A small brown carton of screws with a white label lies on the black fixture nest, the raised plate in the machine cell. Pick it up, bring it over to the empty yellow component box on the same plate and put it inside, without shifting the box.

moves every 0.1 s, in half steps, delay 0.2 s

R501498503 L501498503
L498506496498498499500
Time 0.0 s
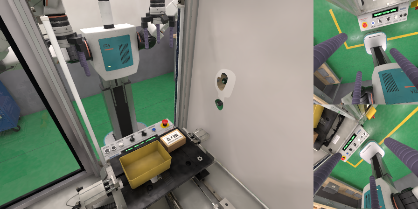C535 R424556386500600500414500448116e338539388 L505549442500600500414500448116e553495527

L496516485494496498500
L495532468488492497500
L494548452483488493500
L491560438478486493500e506512458
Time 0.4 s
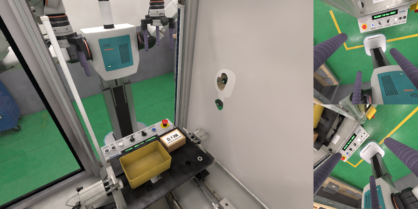C535 R424556386500600500414500448116e338539388 L504553438501600496416499445116e553495525

L490566428475484490500e505514450
L494568423474482492500e500512447
L494568423474484492500e494508445
L496566423472484491500e489506442
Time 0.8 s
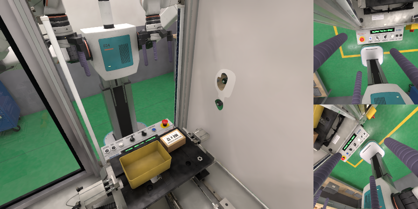C535 R424556386500600500414500448116e338539388 L503567422510598481423495436116e553497515

L499564420472482491500e485508437
L501562419472482491500e481510432
L504562418472484491500e476510428
L508558416472484491500e473512426
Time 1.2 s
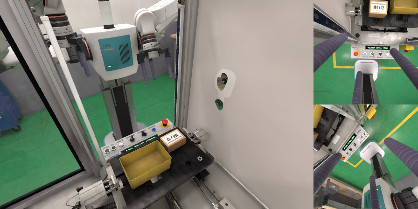C535 R424556386500600500414500448116e338539388 L502582404520591465432487428116e549498501

L511556416472482491500e469518424
R499498504 L515552414472484491500e468524423
L520548412474484492500e469532424
L523542419480488494500e475538433
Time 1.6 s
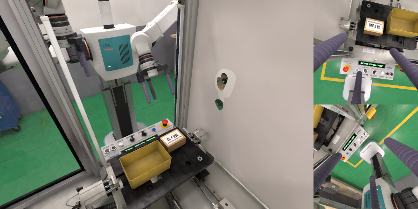C535 R424556386500600500414500448116e338539388 L505595385532582452440478423116e542501484

L522536428488494497500e485542447
L521526444
L517514461
L509504480
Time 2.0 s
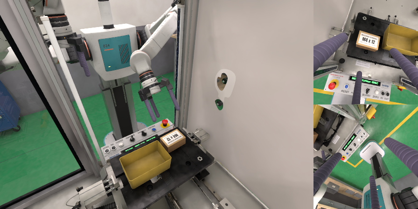C535 R424556386500600500414500448116e338539388 L509603369537576447444473421116e538509472

L503500495
hold
hold
hold
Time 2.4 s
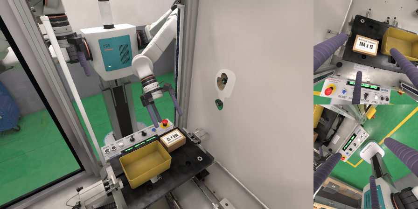C535 R424556386500600500414500448116e338539388 L510604366537576447444472422116e538510471

hold
L502498504
L504496505
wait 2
L499498504
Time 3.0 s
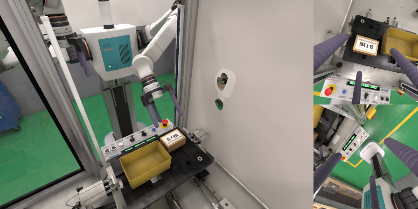C535 R424556386500600500414500448116e338539388 L511604366537576446444472422116e538510471

Le491494496
Le473474497
Le459462496
Le452460496
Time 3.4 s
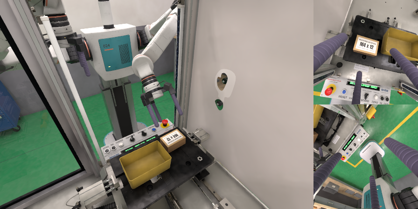C535 R424556386500600500414500448116e338539388 L511604366537576446444472422116e535507471

Le450464495
Le447466496
Le446468495
Le445472496
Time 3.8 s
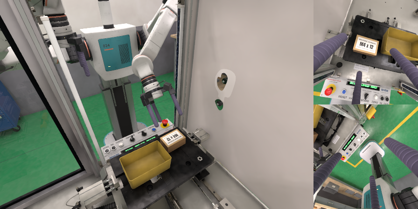C535 R424556386500600500414500448116e338539388 L510604366537576446444472422116e524498471

Le443474495
Le441478494
Le441480494
Le453488495
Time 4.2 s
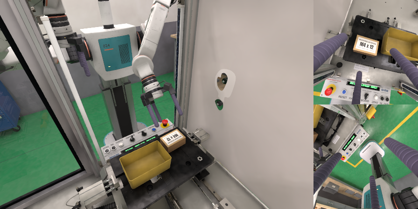C535 R424556386500600500414500448116e338539388 L510604366537576446444472422116e511491471

hold
hold
hold
L508504491
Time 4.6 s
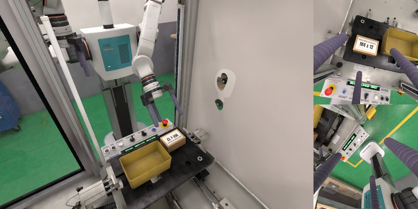C535 R424556386500600500414500448116e338539388 L510604366537576446444472422116e505489471

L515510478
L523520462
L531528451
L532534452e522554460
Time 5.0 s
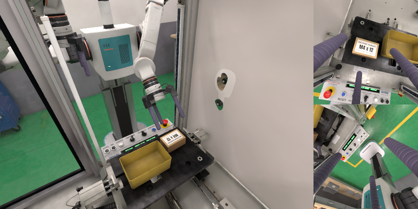C535 R424556386500600500414500448116e338539388 L513607361537576447444472422116e506493467

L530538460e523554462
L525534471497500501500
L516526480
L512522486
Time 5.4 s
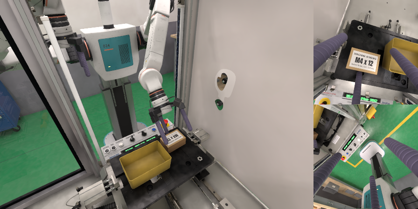C535 R424556386500600500414500448116e338539388 L520615351537576447445472422116e510503460

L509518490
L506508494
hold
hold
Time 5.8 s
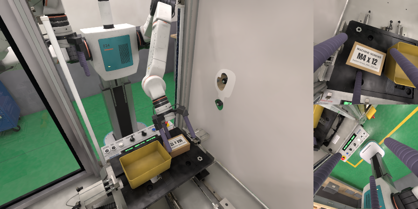C535 R424556386500600500414500448116e338539388 L522619348537576446444472422116e510507457

hold
hold
L504496493491508496500
L507494483484516492500
L508494481486516493500
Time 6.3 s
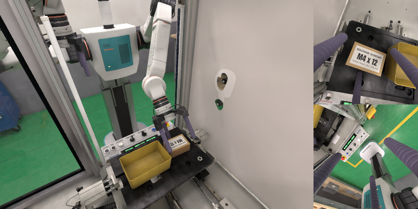C535 R424556386500600500414500448116e338539388 L522619347536574443442470424116e509506457

L509494480487512494500
L509496480
L508498484
L506496492
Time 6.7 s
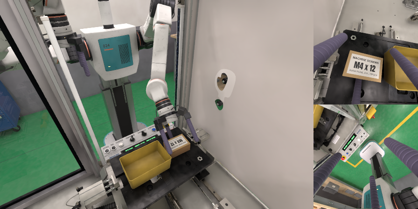C535 R424556386500600500414500448116e338539388 L524618342534567434434467432116e510508456

hold
hold
hold
L501498503499500502474
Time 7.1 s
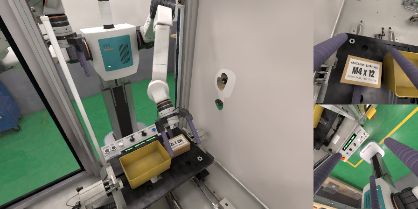C535 R424556386500600500414500448116e338539388 L524618341534567434434467432116e510509455

hold
hold
hold
hold
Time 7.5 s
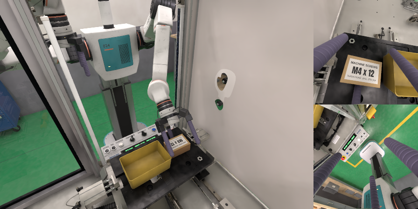C535 R424556386500600500414500448116e338539388 L524618340534567434435466432106e510509456

hold
L501496506
L502484504
L501470503
L501448503
L497430505
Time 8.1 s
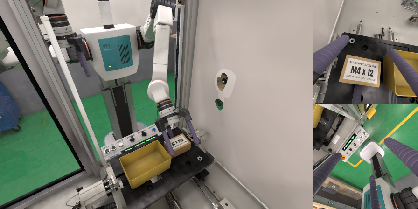C535 R424556386500600500414500448116e338539388 L524617340534567434435466432106e510507457

L484418494
L469420482500498500500e487484508
L447448464499494502500e481512485
L431478449499492504500
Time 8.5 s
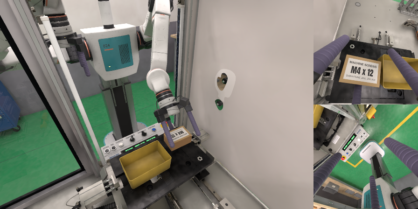C535 R424556386500600500414500448116e338539388 L522602339534567434435466432106e506500461

L423496443498492506500
L423496446497492505500e474556456
L433500457498494503500e496564459
L449504468498496503500e506564463
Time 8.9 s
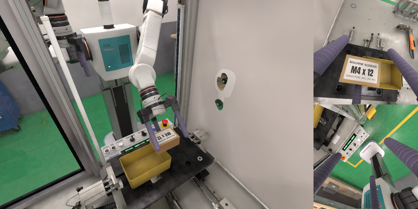C535 R424556386500600500414500448116e338539388 L507598327536568436440464429106e499508453

L467504478e499550473
L478502485e491534482
L487498494e493522488
hold
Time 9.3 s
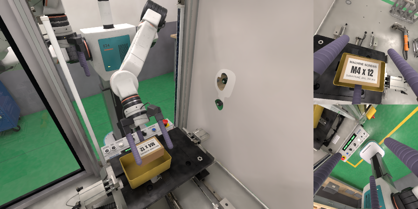C535 R424556386500600500414500448116e338539388 L497599320536568436443462427106e499518448

hold
hold
L501496506
hold
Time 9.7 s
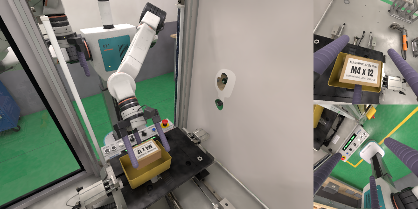C535 R424556386500600500414500448116e338539388 L495600319536568436443462428106e498518448

L499504504
L497518505501500498500e511528491
L497536505501502498500e516540484
L499554504e511544483
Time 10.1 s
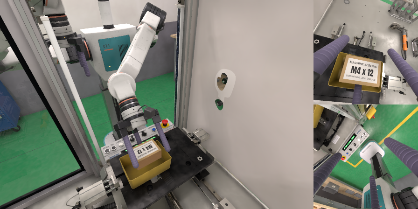C535 R424556386500600500414500448116e338539388 L495601319536568436442462427106e499520447

L501556506498502499500e513546485
L499546504e512546486
L501532506e505534489
L501522506e499526490
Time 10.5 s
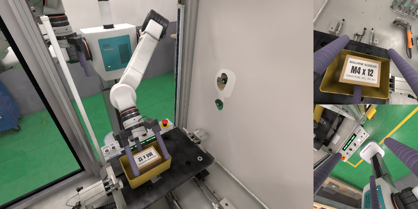C535 R424556386500600500414500448116e338539388 L495613319536567435441463428106e502528444

L498512506
hold
hold
hold
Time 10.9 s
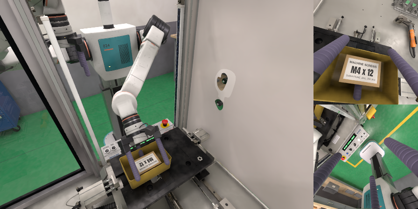C535 R424556386500600500414500448116e338539388 L495617319536567435441463428106e502530443

L501496503500500500500
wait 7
L499498504500500500510
hold
hold
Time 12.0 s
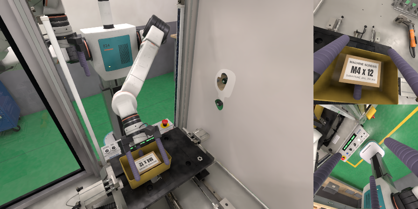C535 R424556386500600500414500448116e338539388 L495617319536567435441463428106e502530444

hold
L501496506
L497488512
L491474520
L483454532
